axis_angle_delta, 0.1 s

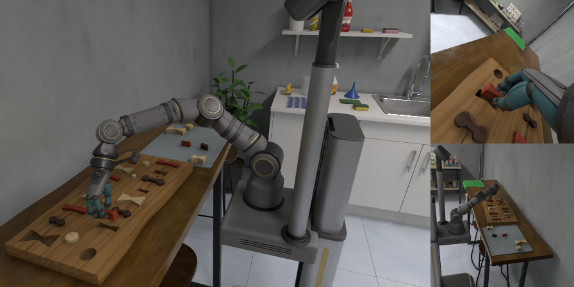R 445 364 82, -9 0 -100, 4 100 0, 5, tips 12 29 104, 20 47 105, 5 48 105. Base. Camera -6 864 580, 25 -87 -43, -96 -28 1

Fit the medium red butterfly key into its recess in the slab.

position: 0.0 0.0 0.0; rotation: 0.81 -0.29 -0.51 0.1; gripper: 0.0; thumb: 0.3 1.5 -0.5; index: -0.2 -0.9 -0.3; middle: 0.0 -0.5 -0.2
